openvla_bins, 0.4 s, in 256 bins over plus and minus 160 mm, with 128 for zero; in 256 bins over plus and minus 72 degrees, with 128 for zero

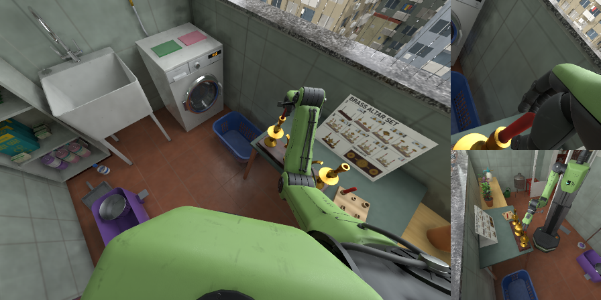R 285 -185 700, 9 39 92, 15 -92 37, 32, tips 15 24 125, 24 71 126, 6 70 125, -10 41 62. Base. Camera 888, 0 -48 -88

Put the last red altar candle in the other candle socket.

128 125 122 128 128 128 85 128 128 128 128 128 128 128 128 128 128 128 129 128 128 128
